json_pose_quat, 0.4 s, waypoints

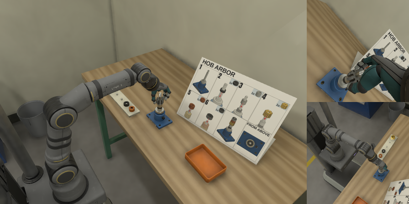R 535 18 127, 0 0 -100, 100 0 0, 42, tips 13 12 104, 20 66 105, 6 67 105. Base. Camera 60 -607 781, 44 62 -65, 82 -57 1
{"arm": {"position": [0.535, 0.018, 0.127], "rotation": [0.001, -0.706, -0.708, 0.000], "gripper": 0.042, "thumb": [0.013, 0.012, 0.104], "index": [0.020, 0.066, 0.105], "middle": [0.006, 0.067, 0.105]}, "base": [0.000, 0.000, 0.000]}

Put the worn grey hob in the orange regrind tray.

{"arm": {"position": [0.535, 0.017, 0.126], "gripper": 0.030, "thumb": [0.013, 0.017, 0.104], "index": [0.020, 0.058, 0.105], "middle": [0.006, 0.059, 0.105]}}
